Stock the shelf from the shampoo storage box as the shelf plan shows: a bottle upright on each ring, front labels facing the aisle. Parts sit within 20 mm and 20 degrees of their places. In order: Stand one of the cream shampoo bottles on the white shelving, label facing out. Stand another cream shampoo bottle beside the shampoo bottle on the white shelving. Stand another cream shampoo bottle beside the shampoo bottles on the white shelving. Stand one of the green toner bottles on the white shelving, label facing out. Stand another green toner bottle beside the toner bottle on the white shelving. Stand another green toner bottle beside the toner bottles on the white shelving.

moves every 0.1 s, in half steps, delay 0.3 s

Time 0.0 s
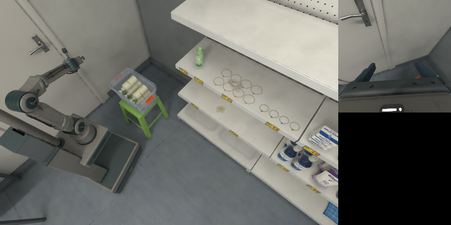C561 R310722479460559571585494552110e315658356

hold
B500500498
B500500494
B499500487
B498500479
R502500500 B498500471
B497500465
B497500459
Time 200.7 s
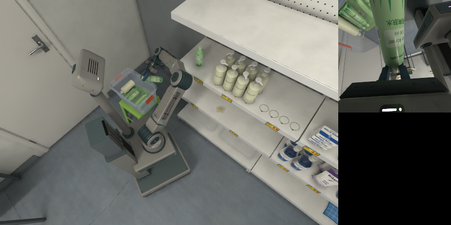C561 R429754456431561462540489409024e497695401

R615448482499556496500
R614452478500556498500
R616454476500556500500
R617452472501556504500
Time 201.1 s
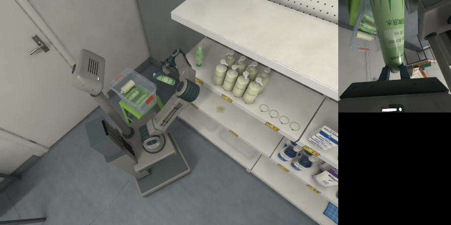C561 R452742452421560489505488401024e504685377

R616452466501556508500
R617454461504554512500e466476414
R617456457506554513500
R616456453511552517500
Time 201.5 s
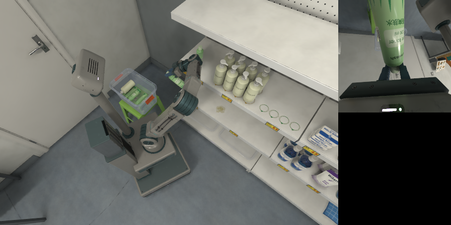C561 R476732446422558521466488407024e500676354

R613456448513552518500
R613458446517550520500
R612460442521548519500
R614460438523546519500
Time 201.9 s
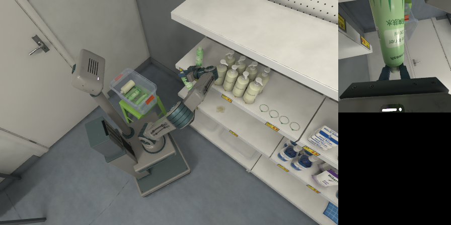C561 R500723436430548553435487425024e493673337

R613460436525546518500
R615464435526546514500
R617468433526544512500
R619470431524544508500
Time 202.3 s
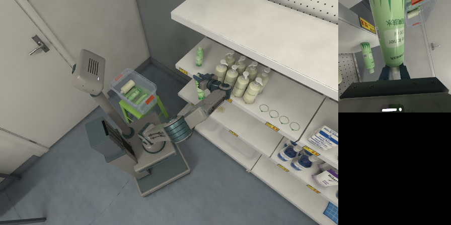C561 R523715424448529580415487449024e491674321

R619472431521542505500
R619476431521542503500
R621478431518540501500
R620480429518540499500
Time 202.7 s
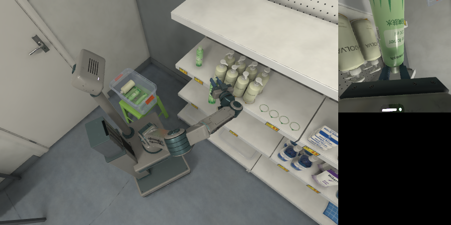C561 R547708410474510596404487476024e490680309

R620482429515538496500
R622486428513538494500
R620486429511538494500
R620486429509536495500
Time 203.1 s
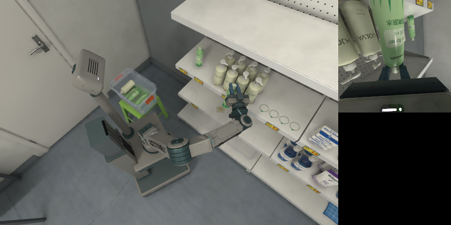C561 R571704395502496600401488502024e492686300

R620488429507536493500
R620490429507534491500
R620492427507534491500
R620492427505534491500
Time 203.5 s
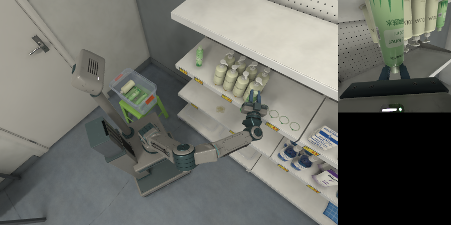C561 R596701379527489596404492526024e497693296

R620490429505536491500
R618490429505536491500
R613494434505534491500
R605500445503530493500
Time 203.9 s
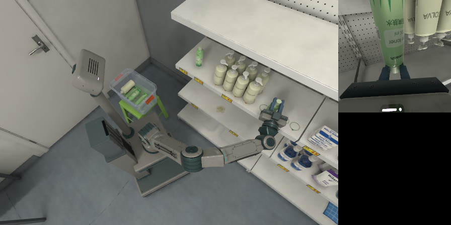C561 R620700363548483586412496548024e505702296

R592510465501530494500
R581520485499528496500
R563522502500522498500
R547518513502514500500
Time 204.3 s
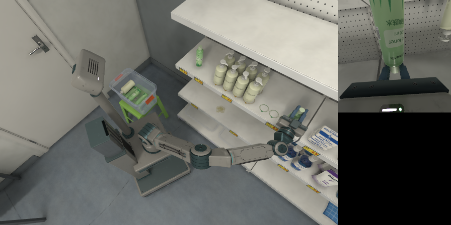C561 R643700350565478573425499566024e516711301

R535512517502508500500
R529508516
R516502512
hold
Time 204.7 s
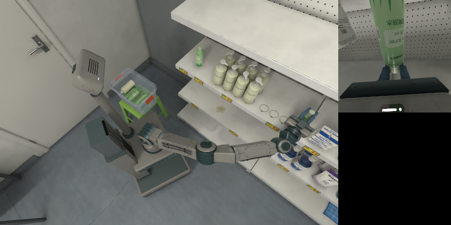C561 R655705350574477563435500576024e523719307

hold
hold
hold
hold
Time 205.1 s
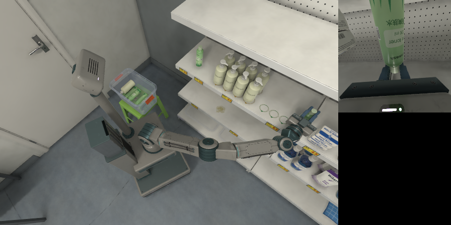C561 R658706351574477563436500576024e526722312

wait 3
R498500500
R498504500
R500508500
R500510500
R500508500
R498506500
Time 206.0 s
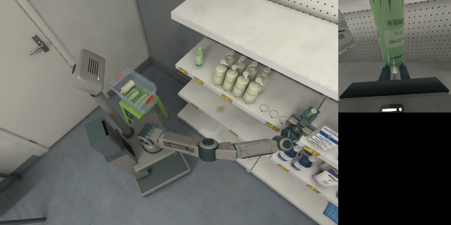C561 R658706351574477563435500576024e526722311

R500508500
R502500500
hold
hold
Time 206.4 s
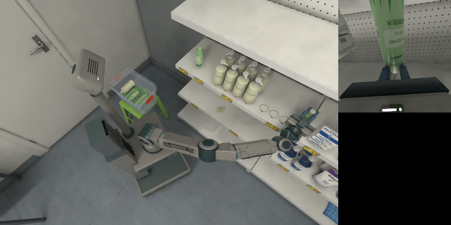C561 R657707352574476563435500576024e526723311

hold
hold
hold
R500500500498500500515
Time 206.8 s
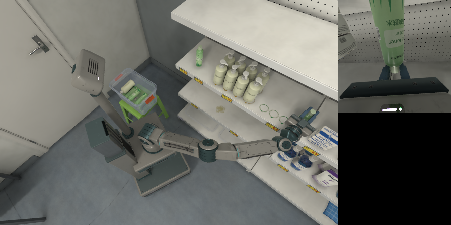C561 R658707351574477563435500576024e526723311

R500500500498500500508
hold
hold
R500500502498502502500
R500502502491506509500
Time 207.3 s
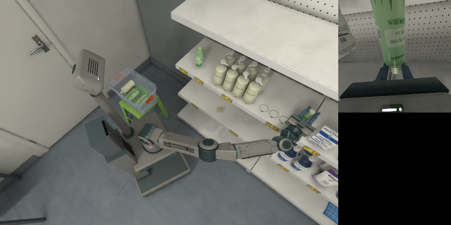C561 R658707351574477563435500576032e526722311

R502504502485510521500
R504506501478516528500
R506504501479522532507
R506504499482532529500
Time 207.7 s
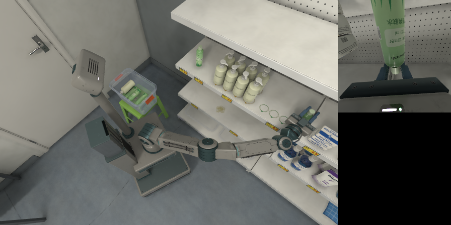C561 R658708352577483562437500578032e525720311

R505502493487544522500
R505502493494550511500
R503502493497552505500
R501504492498552502500
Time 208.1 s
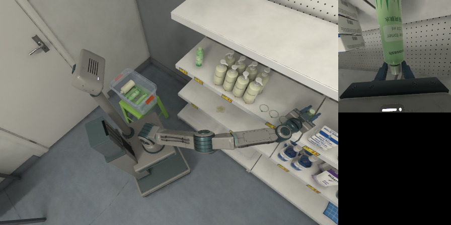C561 R659709352588507548452500588039e521706317

R499498492498552500500
R498494490500548498500
R499496494500542498500e515506532
R499500494500532500500
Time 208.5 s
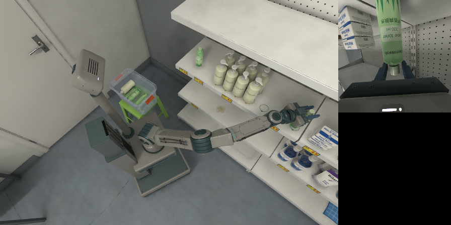C561 R660709350599511513487500599039e518702316

R499502496500522500500
hold
R500500498500504500461
hold
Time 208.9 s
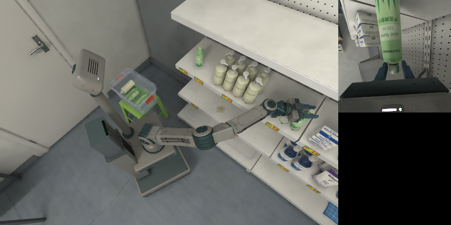C561 R660709349599511487513500599039e521704321

hold
hold
R500496502500494500500
R501492504500486500500
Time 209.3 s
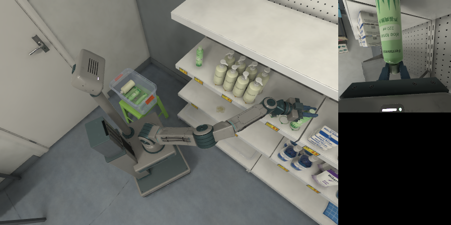C561 R660709348598510484516500599024e522704323

R500490502500476500500
R499492504500466500500
R499498506500458500500
R499502508500454500500
R499502508500456500500
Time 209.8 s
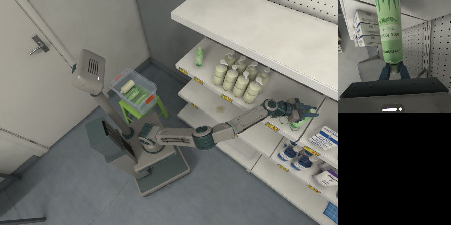C561 R660708349599511492508500600024e520703320

R499496504502464500500
R498494502502470500500
R498494500500472500500
R498498502500468500500
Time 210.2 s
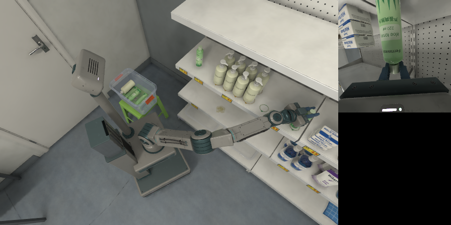C561 R660708350597511522478500597024e518701317

R497498505500466500500
R497500505500470500500
R496498503500478500500
R498498502500488500500
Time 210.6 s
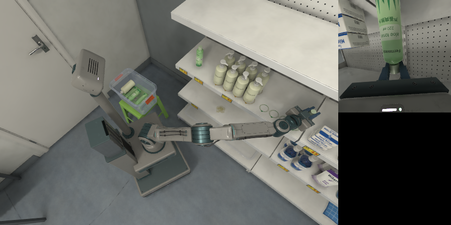C561 R660707351590510543457500590024e519699324

hold
hold
hold
hold
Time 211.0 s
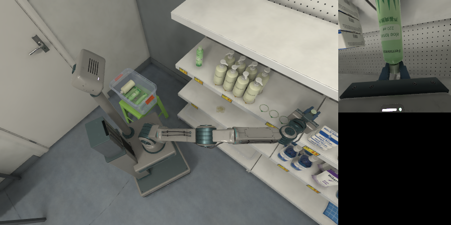C561 R659707352581511557443500582024e523706325

hold
R498504498502500498500
R496508499
hold
R498502498500500502514
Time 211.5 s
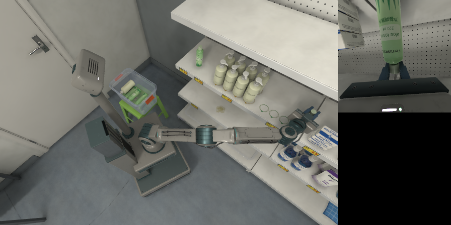C561 R659708352581510557443500582024e523706324

R500502498500500502510
hold
hold
R496500499
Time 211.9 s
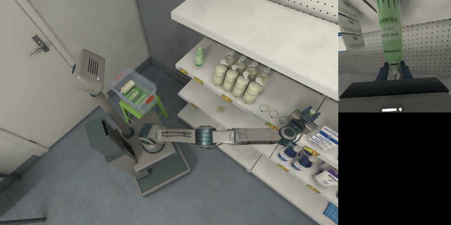C561 R658709352581510557443499582038e523706323

R477498483
R454494467
R429490450
R415492449500496500500
